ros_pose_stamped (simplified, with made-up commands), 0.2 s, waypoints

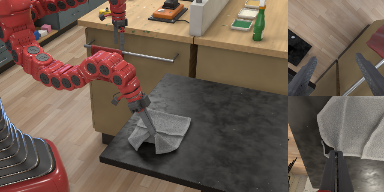R 492 -752 830, 34 -33 -88, 69 72 0, 3. L 592 -106 891, 0 0 -100, 0 100 0, 80. Camera -1 -1878 1702, 33 80 -51, 93 -38 0
right_pose: {position: {x: 0.4918, y: -0.7519, z: 0.8297}, orientation: {x: 0.362, y: 0.900, z: -0.091, w: 0.224}}
right_gripper: {position: 0.0031}
left_pose: {position: {x: 0.5921, y: -0.1060, z: 0.8911}, orientation: {x: 0.000, y: -1.000, z: -0.002, w: 0.002}}
left_gripper: {position: 0.0800}

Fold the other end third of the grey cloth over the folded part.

right_pose: {position: {x: 0.5876, y: -0.6503, z: 0.8197}, orientation: {x: 0.344, y: 0.905, z: -0.156, w: 0.194}}
right_gripper: {position: 0.0000}
left_pose: {position: {x: 0.5926, y: -0.1054, z: 0.8908}, orientation: {x: 0.001, y: -1.000, z: -0.001, w: 0.002}}
